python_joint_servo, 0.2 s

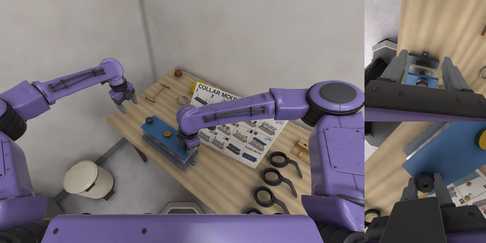R joints 101 24 68 114 -63 -83 -4, 387 -24 945, 0 0 -100, 90 43 0, 34. L joints 102 43 67 80 -51 -92 -62, 587 264 982, 0 0 -100, 83 -55 0, 66. Torso joints 808. Base. Head 0 55. Camera 122 0 1514, 57 0 -82, 0 -100 0
right.servo_j([1.761, 0.418, 1.192, 1.983, -1.108, -1.451, -0.071])
right.gripper.move(0.034)
left.servo_j([1.772, 0.748, 1.178, 1.390, -0.893, -1.610, -1.084])
left.gripper.move(0.066)
torso.move(0.808)
base.move(0.000, 0.000, 0.000)
head.move(0.000, 0.959)

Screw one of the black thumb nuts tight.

right.servo_j([1.754, 0.416, 1.187, 1.980, -1.118, -1.444, -0.072])
right.gripper.move(0.025)
left.servo_j([1.771, 0.747, 1.178, 1.389, -0.893, -1.610, -1.084])
